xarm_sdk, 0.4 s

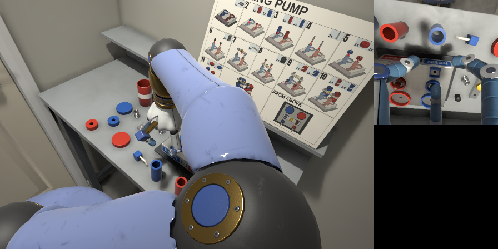R 402 -18 125, 0 0 -100, 49 87 0, 55, tips 0 -35 147, 31 18 147, -31 18 147. Base. Camera 105 -231 589, 61 32 -73, 54 -84 8
arm.set_servo_cartesian([402.0, -18.3, 125.2, 179.9, 0.0, 150.8])
arm.set_gripper_position(331)
arm.move_thumb(0.0, -35.5, 146.7)
arm.move_index(30.8, 17.9, 146.7)
arm.move_middle(-31.0, 18.3, 146.7)
base.move(0.0, 0.0, 0.0)

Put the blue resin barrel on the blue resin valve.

arm.set_servo_cartesian([376.7, -16.5, 123.1, 180.3, 0.1, 166.2])
arm.set_gripper_position(333)
arm.move_thumb(0.0, -35.6, 146.7)
arm.move_index(30.9, 18.0, 146.7)
arm.move_middle(-31.1, 18.5, 146.7)
